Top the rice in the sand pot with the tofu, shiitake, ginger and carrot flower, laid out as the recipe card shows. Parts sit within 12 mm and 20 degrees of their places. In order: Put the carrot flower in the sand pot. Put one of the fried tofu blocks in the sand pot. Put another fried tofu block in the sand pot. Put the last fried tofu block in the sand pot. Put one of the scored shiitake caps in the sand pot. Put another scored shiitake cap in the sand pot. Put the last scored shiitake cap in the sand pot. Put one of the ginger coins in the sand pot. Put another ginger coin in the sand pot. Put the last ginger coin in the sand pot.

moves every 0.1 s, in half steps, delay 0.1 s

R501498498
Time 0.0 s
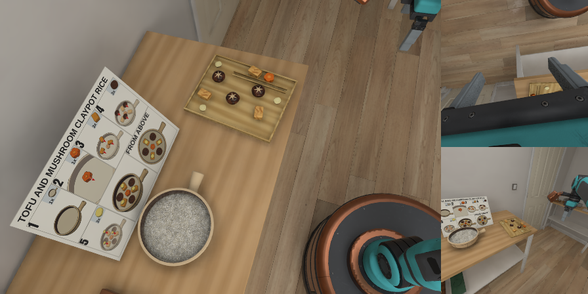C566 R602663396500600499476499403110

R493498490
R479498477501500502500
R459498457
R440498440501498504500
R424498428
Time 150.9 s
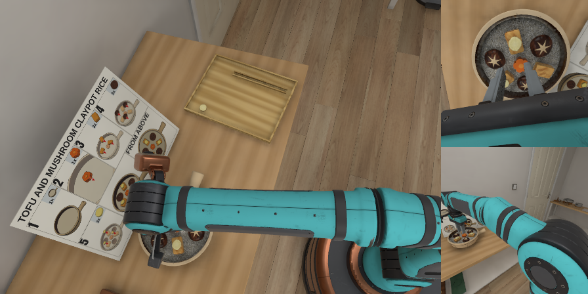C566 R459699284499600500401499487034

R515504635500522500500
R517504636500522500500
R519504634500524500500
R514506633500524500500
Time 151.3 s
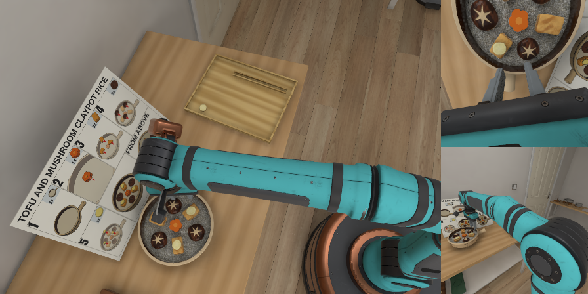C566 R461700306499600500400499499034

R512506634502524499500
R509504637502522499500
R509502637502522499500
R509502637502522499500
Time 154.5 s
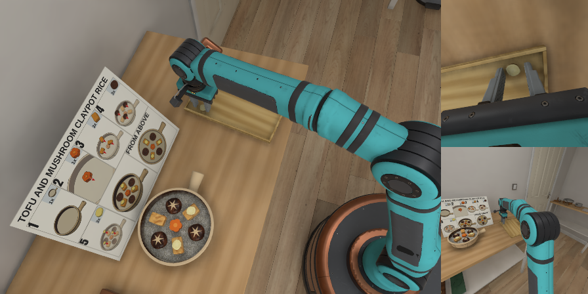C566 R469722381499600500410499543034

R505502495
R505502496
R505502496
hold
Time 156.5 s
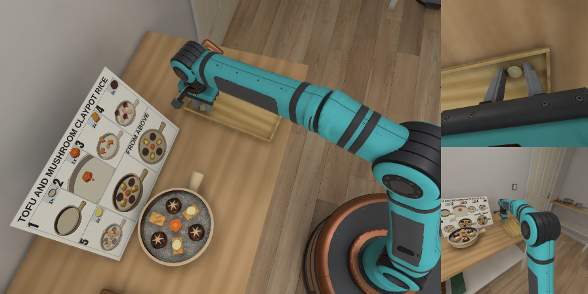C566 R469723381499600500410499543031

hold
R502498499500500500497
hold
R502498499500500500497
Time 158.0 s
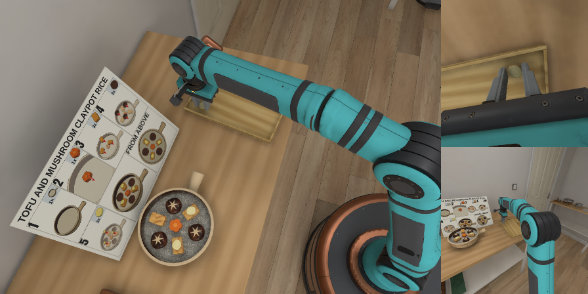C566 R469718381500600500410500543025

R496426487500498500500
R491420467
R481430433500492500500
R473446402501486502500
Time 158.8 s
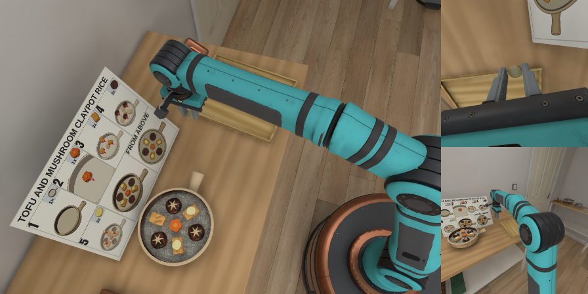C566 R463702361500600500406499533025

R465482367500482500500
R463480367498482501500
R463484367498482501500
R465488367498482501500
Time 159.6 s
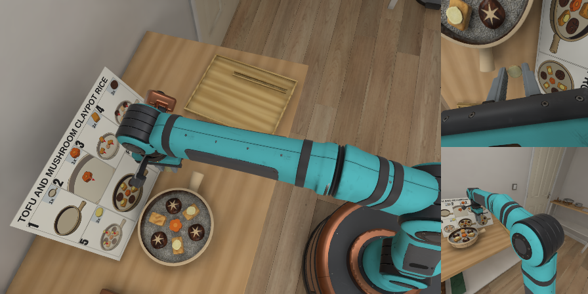C566 R451698318499600500401499513025

R471490373500482500500
R470494384498482501500
R473502402498484501500
R478510421498488501500
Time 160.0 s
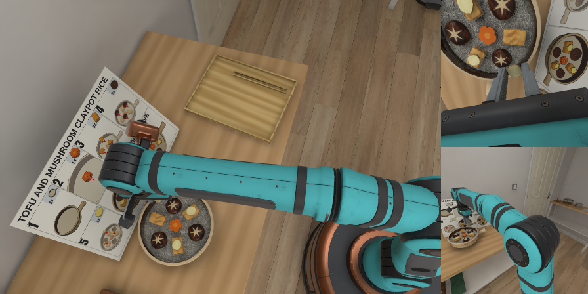C566 R446697298499600501400499503025

R485522446
R493530469
R498534486
R503530495
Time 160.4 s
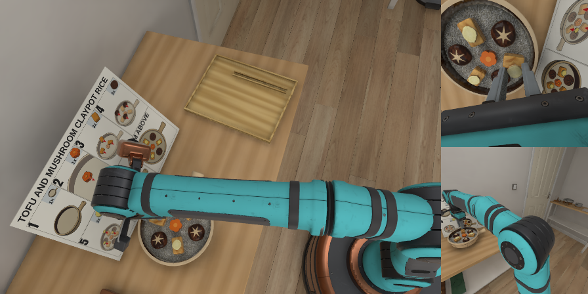C566 R443701289499600500400499499025

R504524499
R504516501
R504512501
R504508501
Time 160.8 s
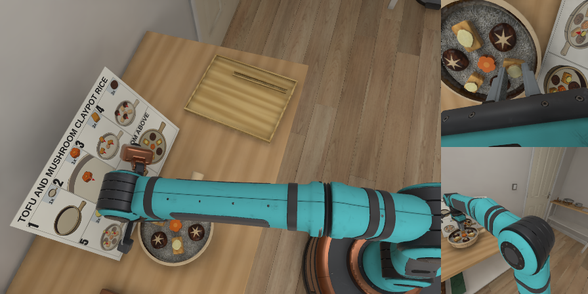C566 R443705289499600500400499499025

R502504501
hold
hold
hold
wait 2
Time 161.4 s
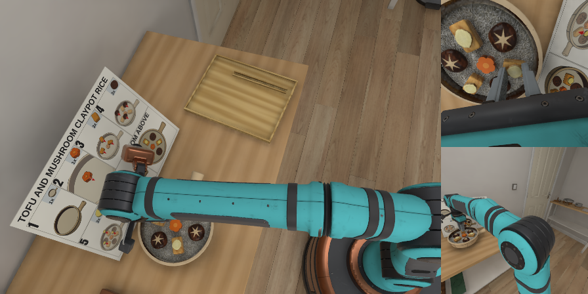C566 R443706289499600500400499499025

R502498501
R503498503
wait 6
R504498501
R504500501
R505500503
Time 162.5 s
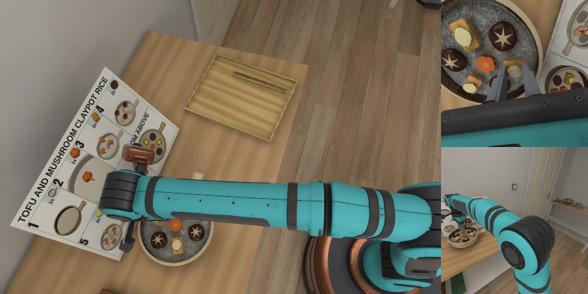C566 R443706289499600500400499499025

R502502501
R502502501
R502502501
R502502499
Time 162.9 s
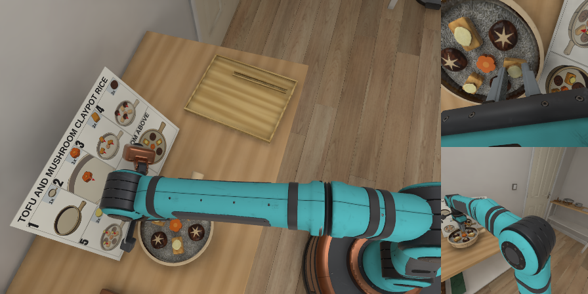C566 R443707290499600500400499499025

R502498499
hold
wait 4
R502498501500500500508
hold
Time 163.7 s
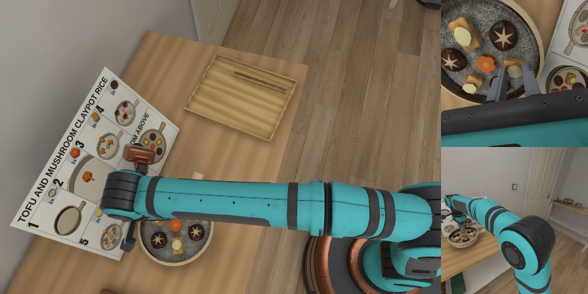C566 R443707290499600500400499499025

hold
hold
R502492499
R501486498
R499476498
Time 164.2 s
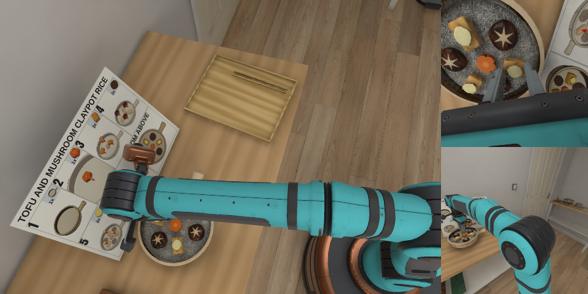C566 R444707290499600500400499499033

R499464498
R503448497
R510434491
R518424483500502500540
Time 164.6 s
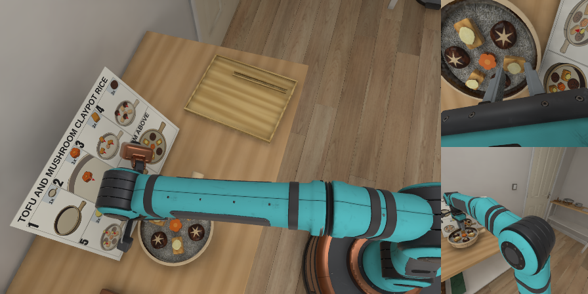C566 R443702289499600500400499499033

R527420472500504500540
R533424462500508500540
R540424456500508500540
R540428451500508500537
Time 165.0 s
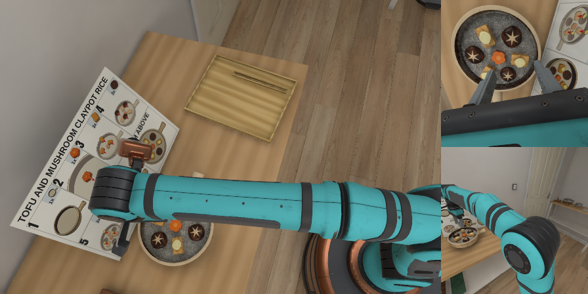C566 R446690286499600500400499501074

R539434452500508500500
R532444460
R527456470498506501500
R519472480
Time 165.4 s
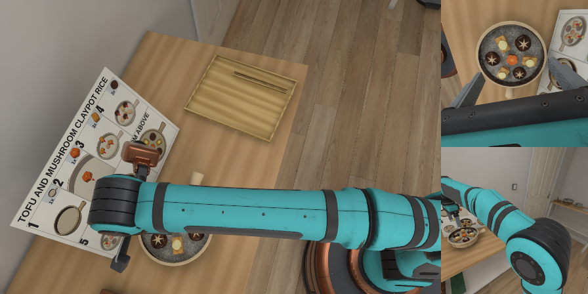C566 R452680278499600501400499505110

R511484489
hold
R504496499500500500500
hold
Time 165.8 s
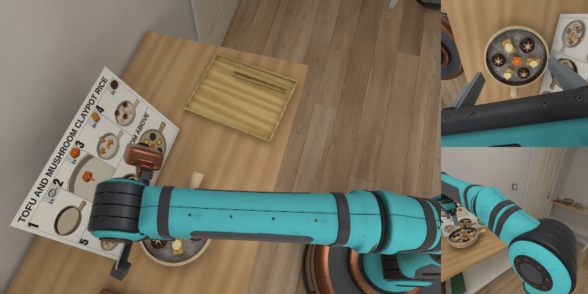C566 R454676275499600500400499507110

hold
hold
hold
hold
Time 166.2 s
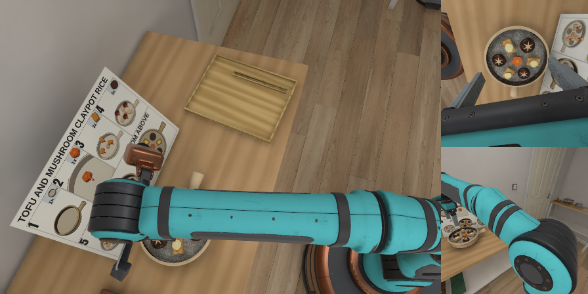C566 R454676275499600500400499507110

hold
hold
hold
hold
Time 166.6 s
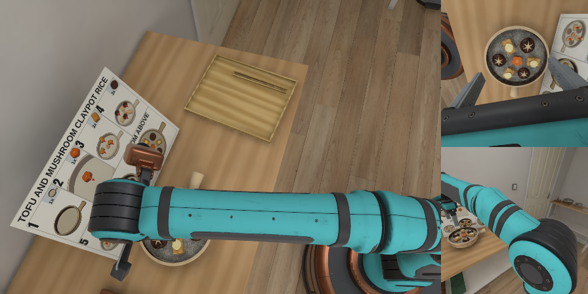C566 R454676275499600500400499507110

done
